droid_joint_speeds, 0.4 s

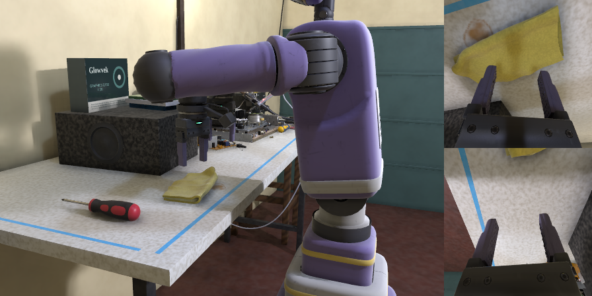R joints 92 47 -86 120 86 -92 -26, 333 -118 100, 0 0 -100, 99 15 0, 50. L joints 93 33 -92 116 84 -88 62, 327 54 81, 0 1 -100, 36 93 0, 51. Torso joints 254. Camera -61 814 298, 38 -90 -22, -92 -39 0

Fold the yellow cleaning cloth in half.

[0.03, 0.07, -0.04, 0.00, 0.01, 0.03, -0.07, 0.26, -0.08, -0.09, -0.01, -0.10, -0.07, 0.02, 0.50, 0.23, 0.001]
